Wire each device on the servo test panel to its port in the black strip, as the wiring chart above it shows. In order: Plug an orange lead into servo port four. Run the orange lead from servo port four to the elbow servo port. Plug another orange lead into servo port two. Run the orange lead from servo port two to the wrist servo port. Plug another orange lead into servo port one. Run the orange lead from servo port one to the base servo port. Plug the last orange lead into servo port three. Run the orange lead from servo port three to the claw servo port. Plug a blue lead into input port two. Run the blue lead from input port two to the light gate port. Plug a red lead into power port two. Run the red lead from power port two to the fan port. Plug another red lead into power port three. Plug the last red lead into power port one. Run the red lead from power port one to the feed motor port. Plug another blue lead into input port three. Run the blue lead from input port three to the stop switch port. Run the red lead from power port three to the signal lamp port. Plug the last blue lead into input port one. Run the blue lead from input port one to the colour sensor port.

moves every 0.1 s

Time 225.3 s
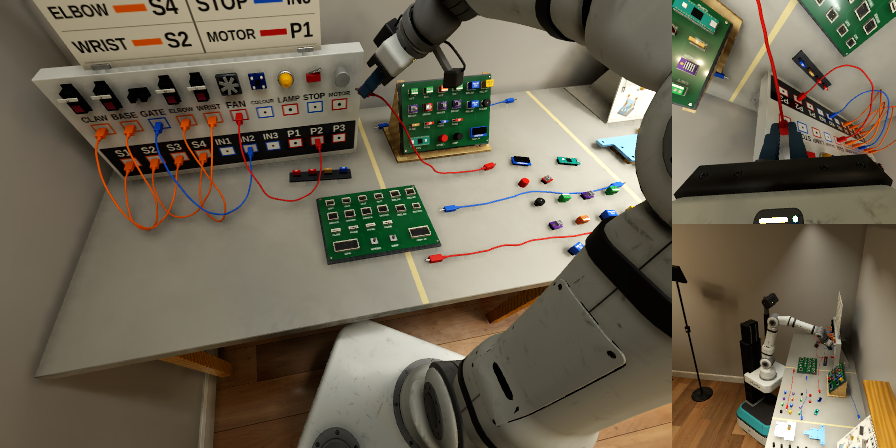C555 R511578382455582535438499421012e544513271 E521556

R482532502500521500500
R484531500500521500500
R487531499501521501500
R490529497501520501500
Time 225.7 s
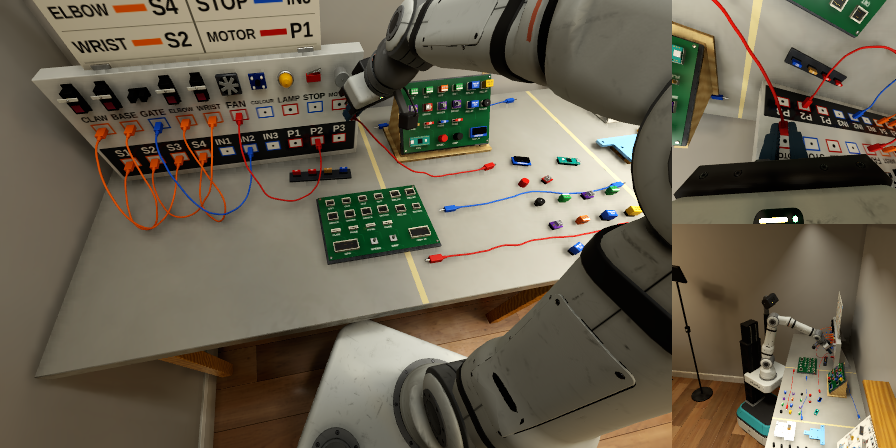C555 R505591382467582547418500443012e542513268 E521556

R493528495502520501500
R495526494502520501500
R496525494503518501500
R497522497503516501500
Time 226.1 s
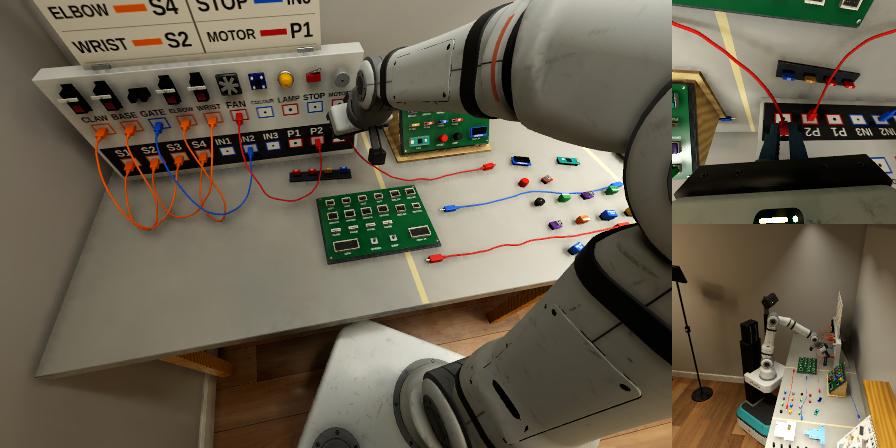C555 R503602380480580556406500466012e541513268 E521556

R497520500502513501500
R497517503501510501500
R497514506501508501500
R497511508501505501500
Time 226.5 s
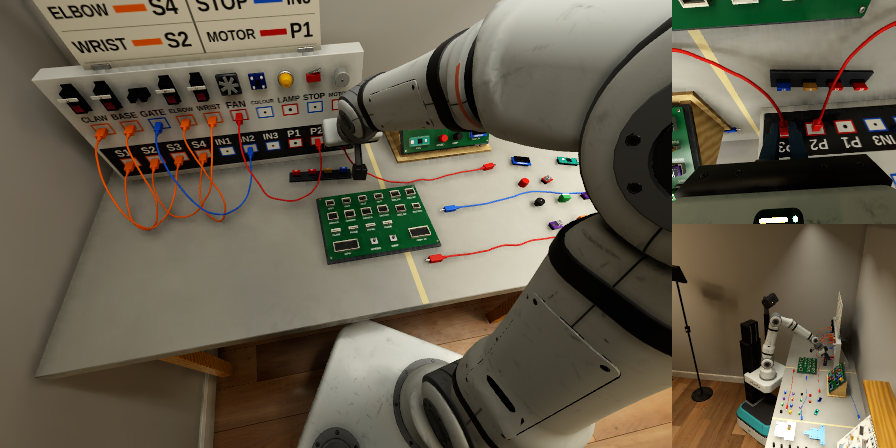C555 R502608381487579560402500479012e538513271 E521556

R497508509501503500500
R499505506
hold
hold
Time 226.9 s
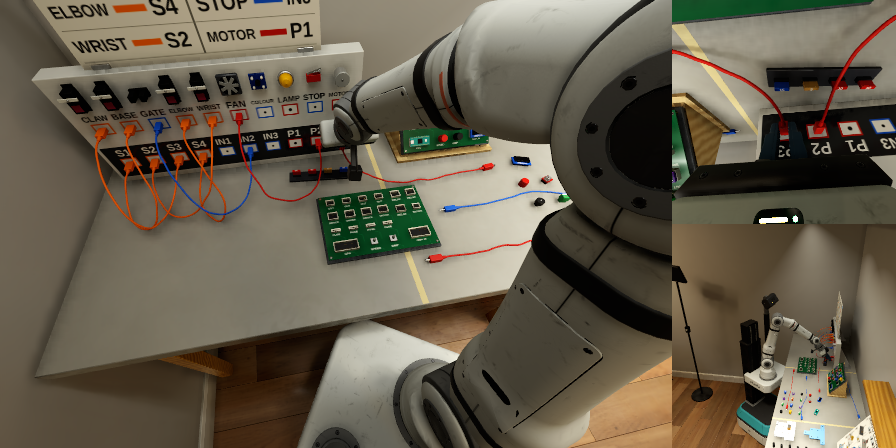C555 R501610383488578561402500481012e537514274 E521556

hold
hold
R500500501
R500501504
R499503505499501500500
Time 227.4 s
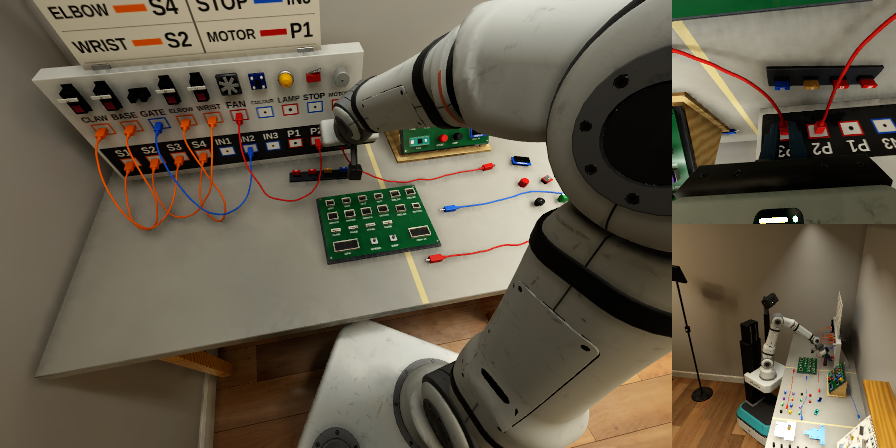C555 R501611384488579561402500481012e537514275 E521556

R499502505
R499500505
R499500507
R499500508
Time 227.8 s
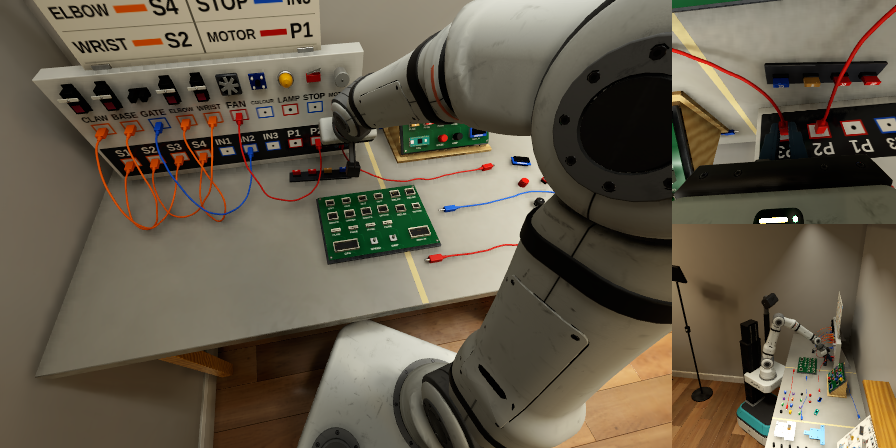C555 R501611385489579560402500482012e536515277 E521556

R499500508
R499500509
R498500511
R498500512
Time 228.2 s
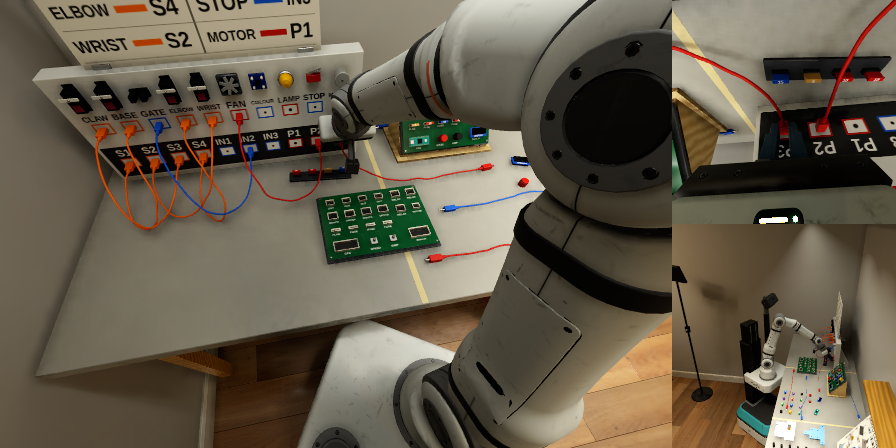C555 R500611387489580559402500482012e535515279 E521556

R500500501500500500500
R500500501501500500500
hold
hold
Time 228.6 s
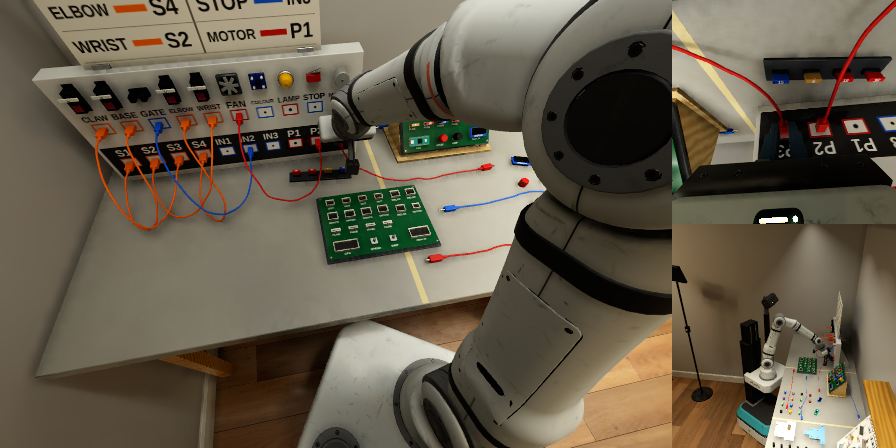C555 R500611387489580560402500482012e535515278 E521556

hold
hold
R500500501501500500510
hold
hold
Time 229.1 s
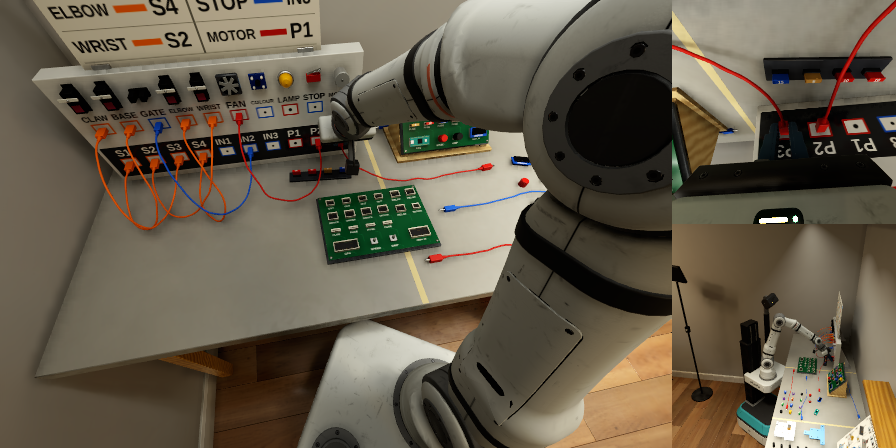C555 R500611387489579560402500482018e535515278 E521556

hold
hold
hold
R502490492
R503479484500499500500
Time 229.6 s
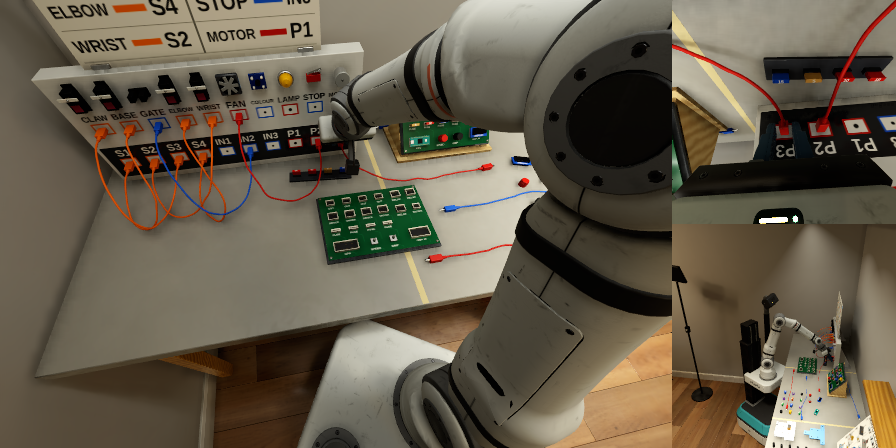C555 R500611387489579560402500482022e536515277 E521556

R506468473500496500500
R508465466499492499500
R510465463498488499500
R511469463497485498500
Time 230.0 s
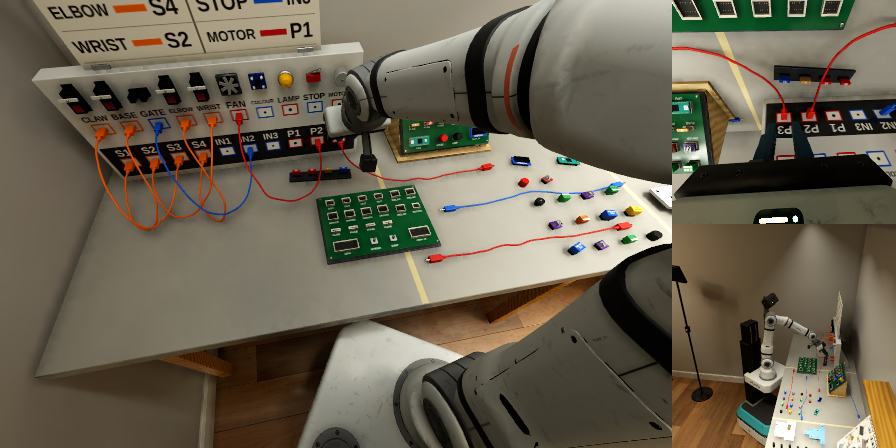C555 R504596374484580558404501472022e543512260 E521556

R512474465497482498500
R514477466498481497500
R516480467499481498500
R519483468499481499500
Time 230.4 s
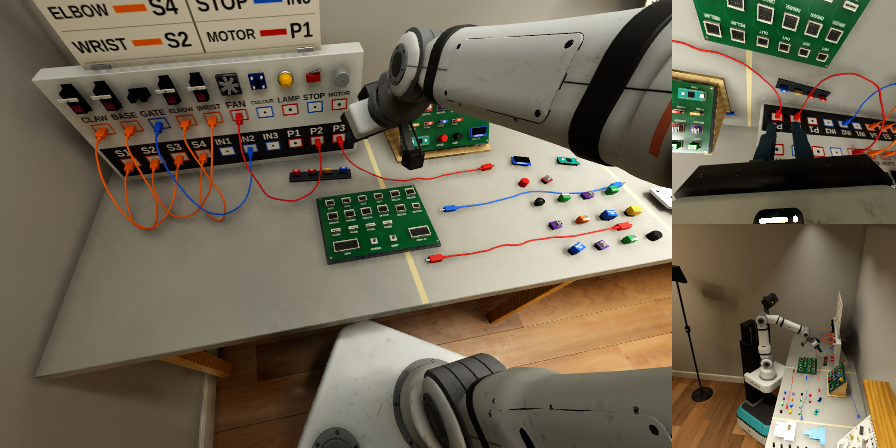C555 R509587360472582551414503449022e548512244 E521556

R522485468499481499500
R525487469499481499500
R527489469499481500500
R529491470499480501500
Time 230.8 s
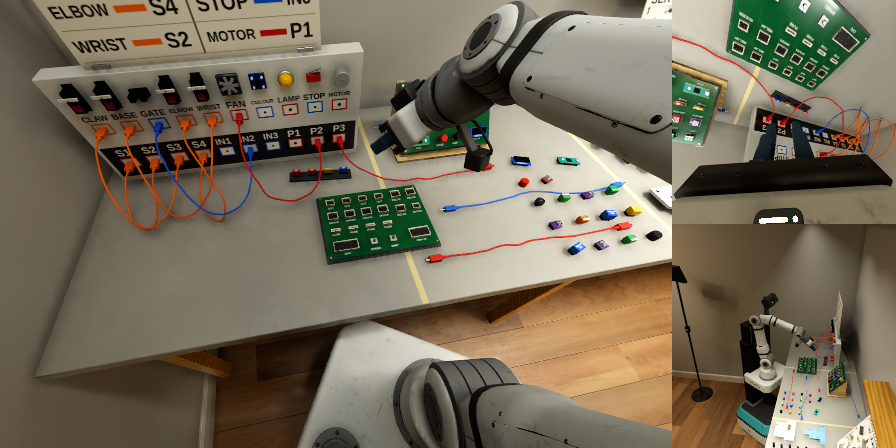C555 R519581347460582541431503428022e546514232 E521556

R530493471500480501500
R530495472500481501500
R530498472499481501500
R530501473499480501500
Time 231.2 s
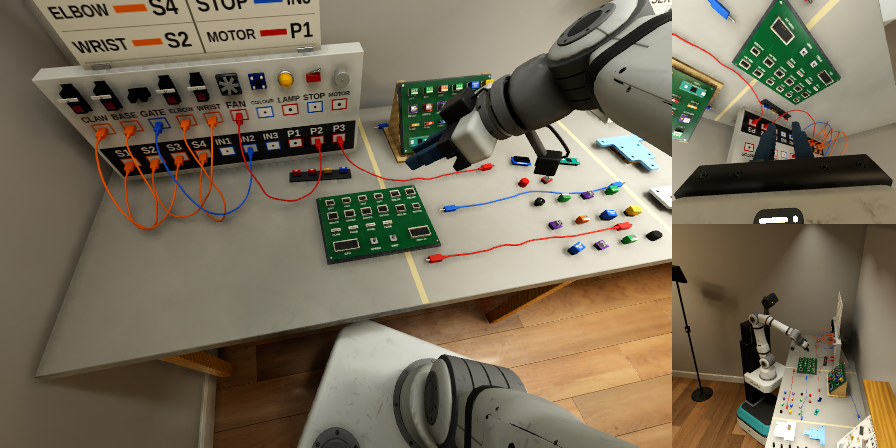C555 R531578335448580529453502412022e540514229 E521556

R529506475499480501500
R528510477499481500500
R527515478499481500500
R526520479498480501500
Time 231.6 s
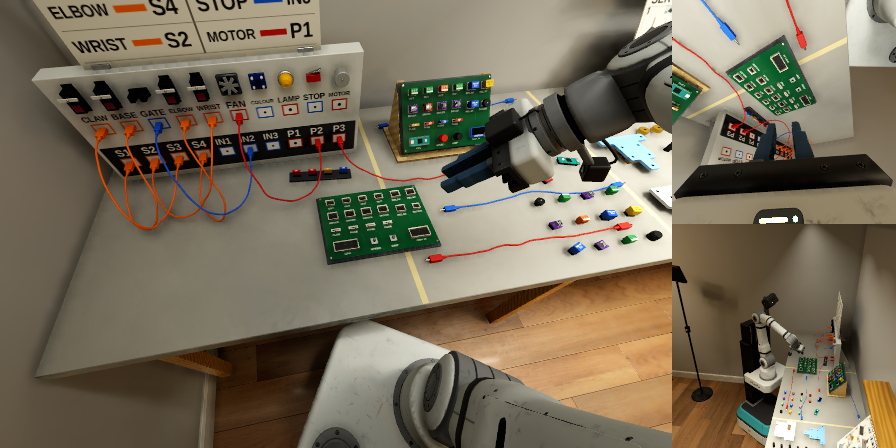C555 R542581325441579514479502402022e537513236 E521556

R525526481498480501500
R524531483498481501500
R522537484499481500500
R521541485499482500500
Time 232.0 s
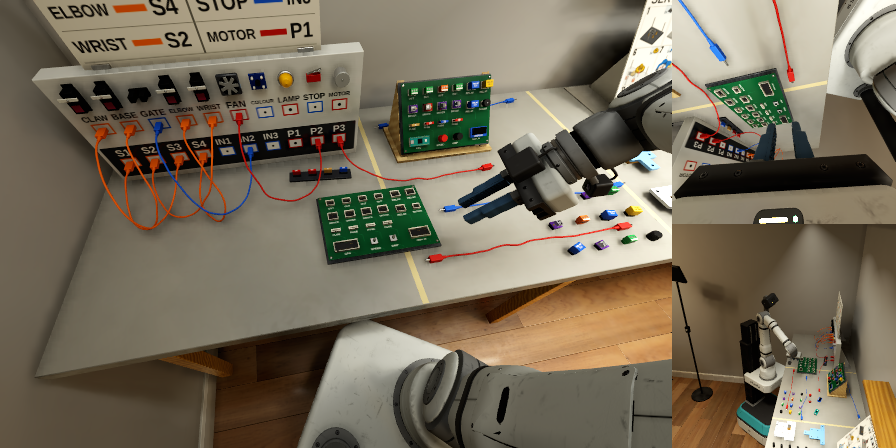C555 R550591319438578499503501400022e542512247 E521556

R515537490499487500500
R508528494499493500500
R502515497
R501505499
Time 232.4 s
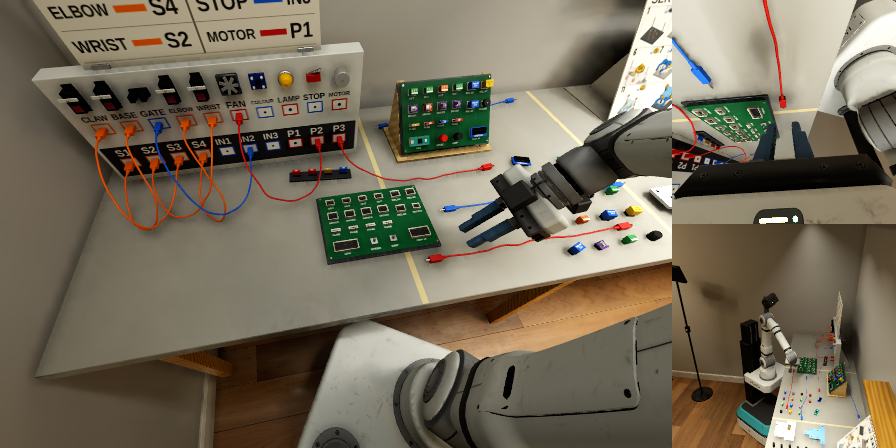C555 R555605315438578488519500402022e547512255 E521556

hold
hold
hold
R491510499
R483519498500500499500
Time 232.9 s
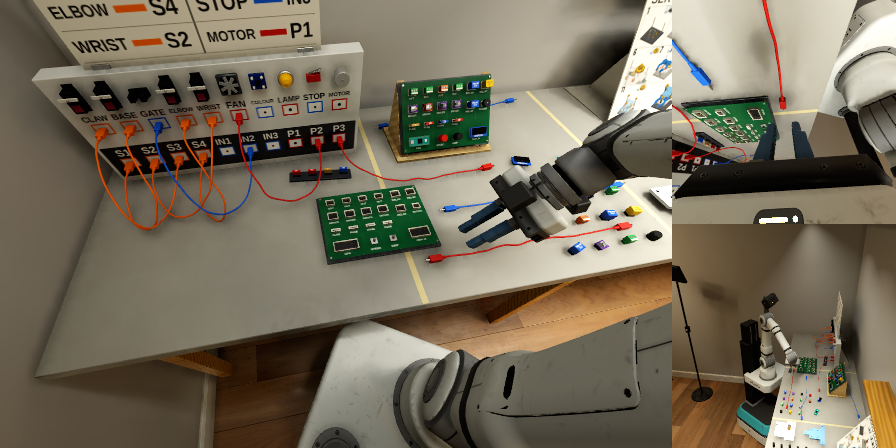C555 R554606315439578488519500402022e547512256 E521556

R480526497
R483527497501500499500
R489529498
R495526499
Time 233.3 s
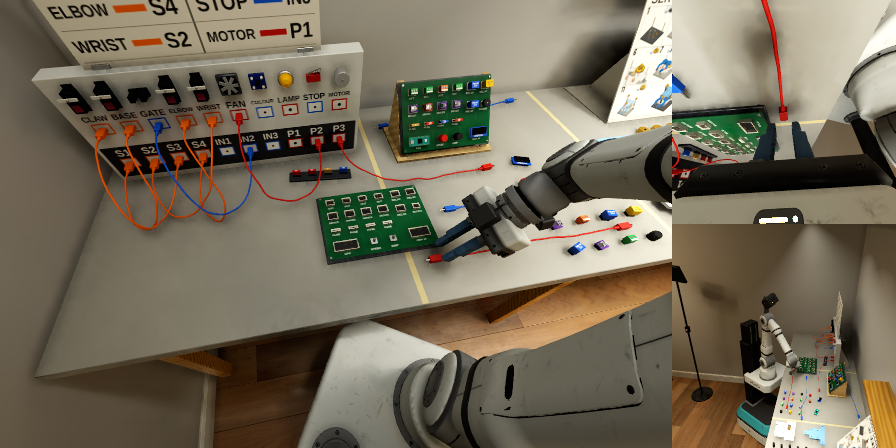C555 R548616314440579488519500402022e548512258 E521556

R499519500
R500511500
R500505500
hold
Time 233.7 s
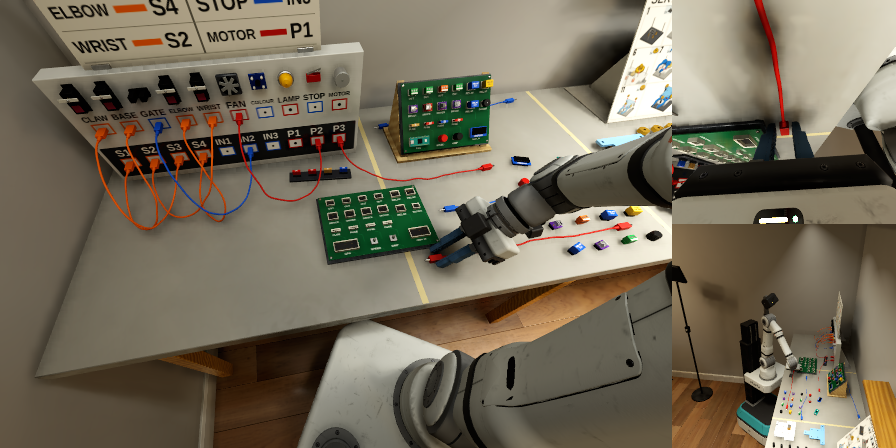C555 R547623314440579489519500402022e551512262 E521556

hold
hold
hold
R500502500500500500478
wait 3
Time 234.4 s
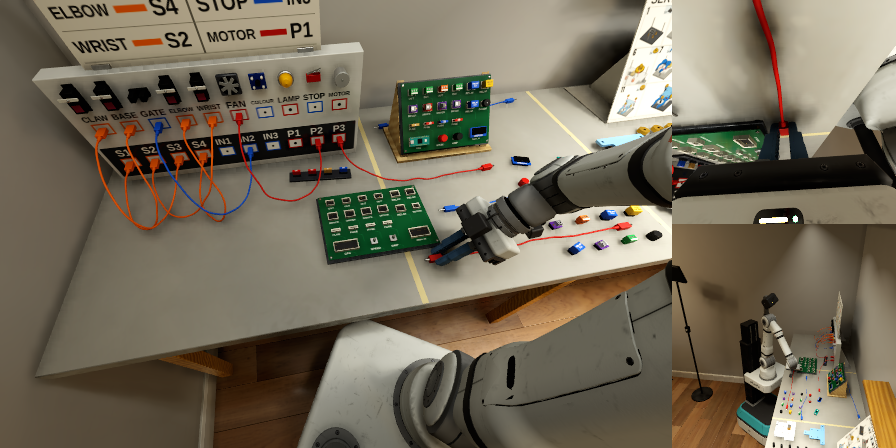C555 R547623314439579488519500402013e551512262 E521556

hold
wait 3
R502490502500501499500
R506476504500503500500
R513461507500505500500
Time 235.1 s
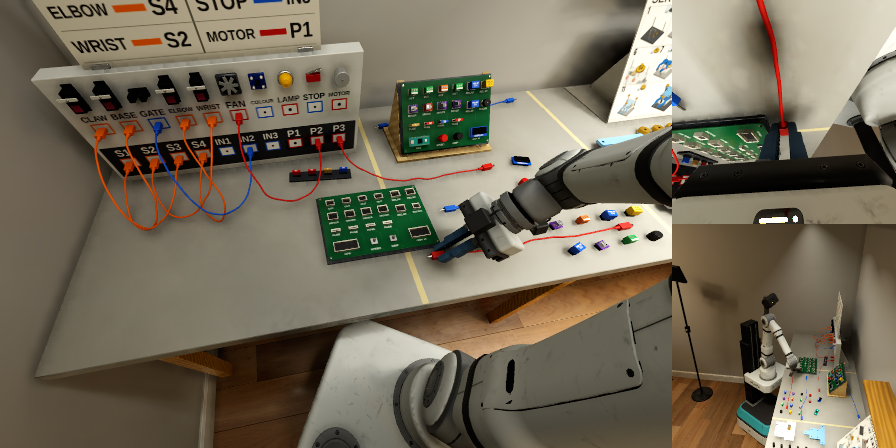C555 R548618314440579490517500401012e549512259 E521556

R520453510500508501500
R525450513500510501500
R527451515500511502500
R529452516500511502500
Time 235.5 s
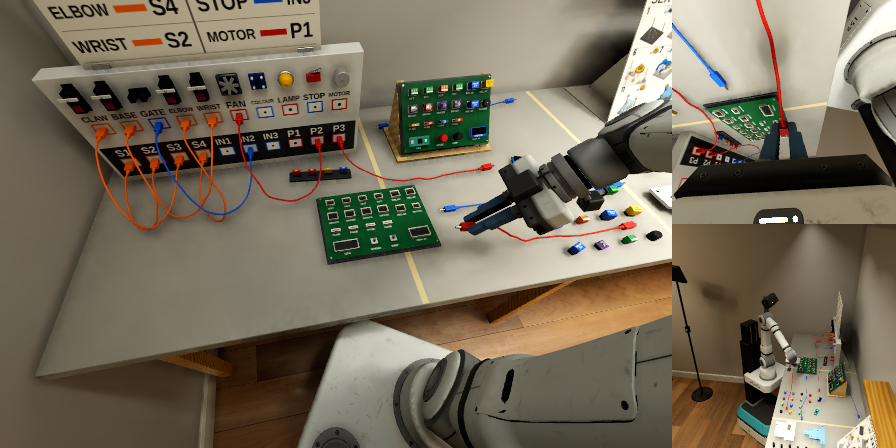C555 R558599320438578498504500400012e546511253 E521556

R531453516499512502500
R532454516500513502500
R533456517500514502500
R535457516500516503500
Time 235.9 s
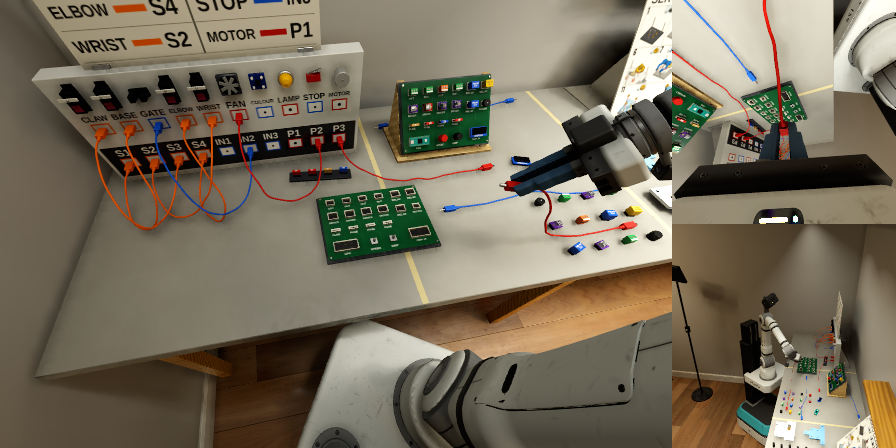C555 R571580326437577509486500401012e547511255 E521556

R538459515500517503500
R540460515501518503500
R540462516502518503500
R541464515502519504500
